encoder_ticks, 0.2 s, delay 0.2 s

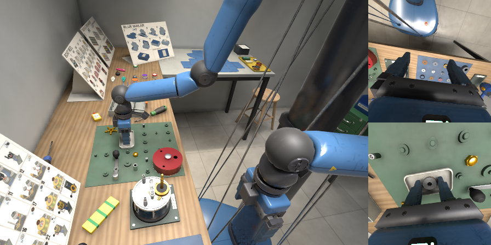R joints 12 9 67 0 -76 -12, 467 -295 19, 0 0 -100, -1 100 0, 42. L joints -10 -47 141 0 -94 10, 159 202 192, 0 0 -100, 0 100 0, 94. Torso joints 845. Base. Camera 407 399 645, -22 -76 -61, -97 21 9
2180,2154,2808,2047,1183,1912,42,1934,1515,3649,2048,979,2162,94,845,0,0,2048

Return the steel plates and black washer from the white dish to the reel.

2180,2154,2808,2047,1182,1912,31,1934,1515,3649,2048,979,2162,94,845,0,0,2048
